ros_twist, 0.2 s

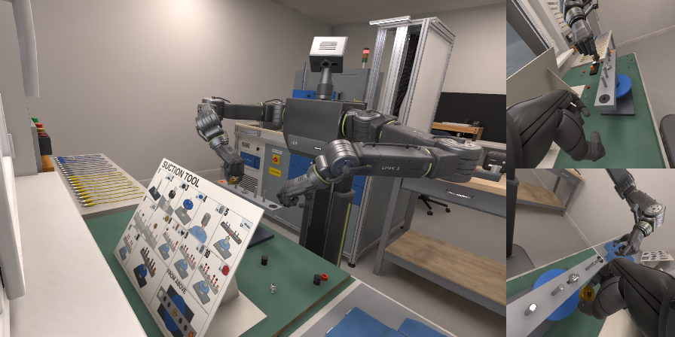R 477 -19 1000, -2 -2 -100, -31 95 -1, 12, tips 13 23 104, 13 57 105, 5 37 53, -8 35 47, -18 35 42. L 441 212 982, -21 -15 -96, -57 82 0, 17, tips 14 -19 90, 14 -60 92, 5 -37 62, -8 -34 55, -18 -33 50. Base. Camera 992 625 1273, -66 -70 -27, -74 66 8

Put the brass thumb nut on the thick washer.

right_twist: {linear: {x: -0.092, y: 0.067, z: 0.005}, angular: {x: 0.06, y: -0.06, z: 0.42}}
right_gripper: {position: 0.000}
right_thumb: {thumb_x: 0.000, thumb_y: 0.000, thumb_z: 0.000}
right_index: {index_x: 0.000, index_y: 0.000, index_z: 0.000}
right_middle: {middle_x: 0.000, middle_y: 0.000, middle_z: 0.000}
right_ring: {ring_x: 0.000, ring_y: 0.000, ring_z: 0.000}
right_little: {little_x: 0.000, little_y: 0.000, little_z: 0.000}
left_twist: {linear: {x: 0.000, y: 0.002, z: 0.000}, angular: {x: 0.00, y: 0.00, z: 0.00}}
left_gripper: {position: 0.017}
left_thumb: {thumb_x: 0.000, thumb_y: 0.000, thumb_z: 0.000}
left_index: {index_x: 0.000, index_y: 0.000, index_z: 0.000}
left_middle: {middle_x: 0.000, middle_y: 0.000, middle_z: 0.000}
left_ring: {ring_x: 0.000, ring_y: 0.000, ring_z: 0.000}
left_little: {little_x: 0.000, little_y: 0.000, little_z: 0.000}
cmd_vel: {linear: {x: 0.000, y: 0.000}, angular: {z: 0.00}}
